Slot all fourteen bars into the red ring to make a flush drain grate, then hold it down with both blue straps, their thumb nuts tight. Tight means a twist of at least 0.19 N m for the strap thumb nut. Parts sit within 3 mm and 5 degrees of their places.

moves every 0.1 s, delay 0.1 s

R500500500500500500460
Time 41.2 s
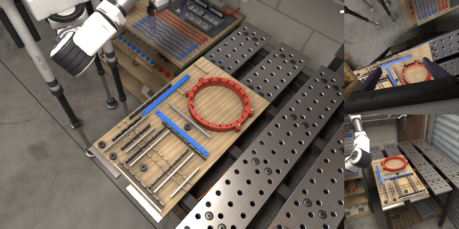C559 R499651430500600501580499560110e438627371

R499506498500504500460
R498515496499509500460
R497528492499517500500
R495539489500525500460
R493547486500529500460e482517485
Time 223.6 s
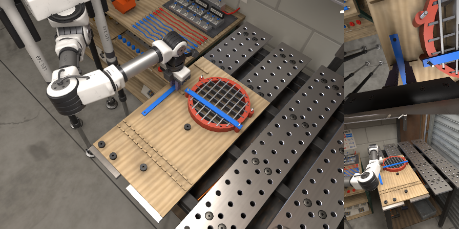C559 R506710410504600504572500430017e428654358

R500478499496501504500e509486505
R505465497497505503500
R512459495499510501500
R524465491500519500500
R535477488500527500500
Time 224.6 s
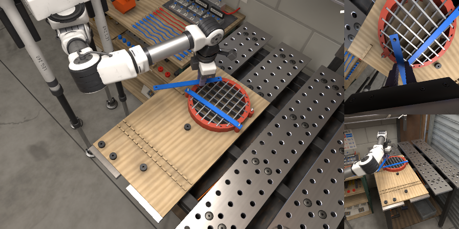C559 R534691400500600501507501400017e449640369

R544500484499531500500
R544501484500531500500
R544503484499531500500
R541507485499530500500
R536511487499527499500
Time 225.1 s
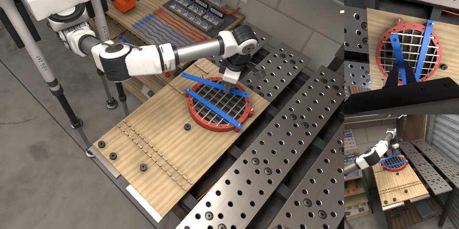C559 R557692393499600501453500412017e467643381

R523514491499521499500
R511515495499514500500
R503510498500507500500
hold
hold
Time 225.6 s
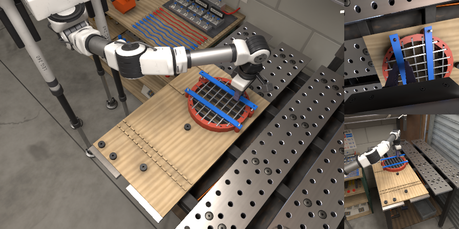C559 R563698390500600500434500425017e473646384

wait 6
R500500501
R500502501
R500506501
R500509500
R500510500
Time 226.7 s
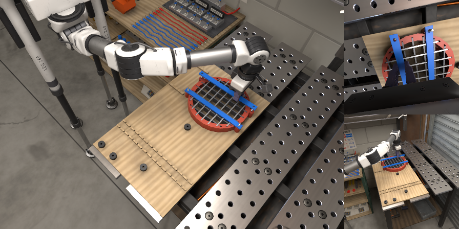C559 R563700390500600500434500425017e473648384

R500510500
R499509501
R499508501
hold
hold
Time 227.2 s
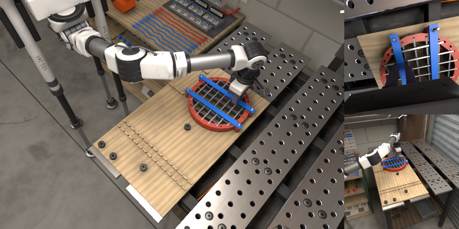C559 R563704390500600500434500425017e473649383

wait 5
R500498500
R501496500500499500500
hold
hold
R500501501
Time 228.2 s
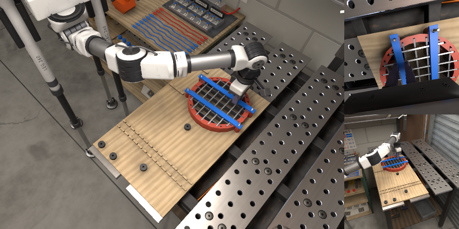C559 R564704390500600500435500424017e473649384

R500503501
hold
R500502500
hold
hold
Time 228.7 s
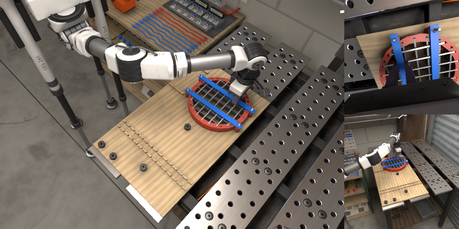C559 R564704390500600500435500424017e473649383

hold
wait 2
R500501501501500500511
hold
hold
R500500500500499501500
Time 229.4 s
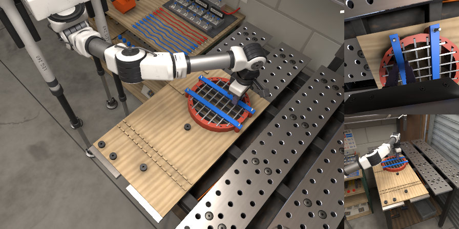C559 R564705390501600500434501425027e472650383

hold
hold
hold
hold
R498489500500500500506
R494478498500498500500
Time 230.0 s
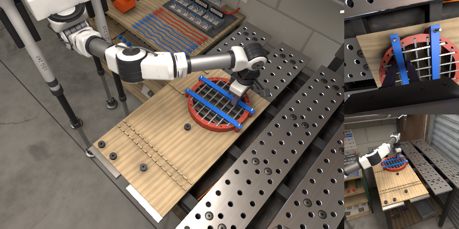C559 R564705390500600500435500424028e473649383

R480472491500490500500
R466475483500480500500
R455484477500474500500
R451493476501472500500
R449498476501471501500
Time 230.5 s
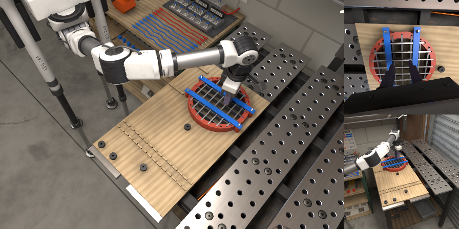C559 R549693383501600500460500408034e455642372

R449500476500471501500
R449500476500471501500
R449501476501471501500
R450501475501471501500
R450501475500471501500
